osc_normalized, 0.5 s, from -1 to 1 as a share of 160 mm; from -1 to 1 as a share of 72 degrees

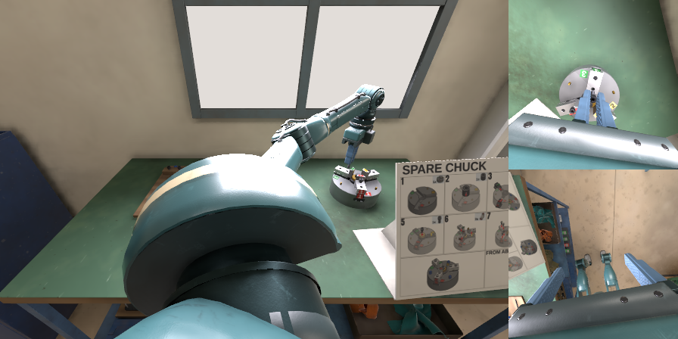R 475 -74 332, 0 0 -100, 0 -100 0, 110. L 477 619 129, 0 1 -100, 82 58 1, 12. Base. Head 80 34. Camera 45 87 489, 15 82 -56, 98 -18 0

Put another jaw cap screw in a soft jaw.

[0.000, 0.000, 0.000, 0.000, 0.000, 0.000, -1.00, -0.001, -0.006, -0.091, -0.001, -0.007, 0.000, 0.88, 0.000, 0.000, 0.000, 0.000, 0.000]
